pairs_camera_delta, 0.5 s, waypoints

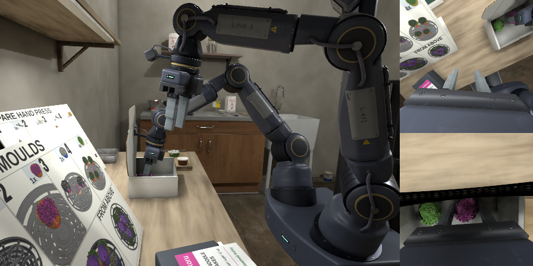R -201 160 949, -29 95 12, -15 -17 97, 55. L -58 -22 610, -19 95 23, 40 -14 91, 40. Base. Camera 346, 3 -98 -17

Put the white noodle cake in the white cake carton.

R: position x=+1 y=-5 z=-1 rotation rx=+0.0 ry=+0.0 rz=+0.1 grip=+13
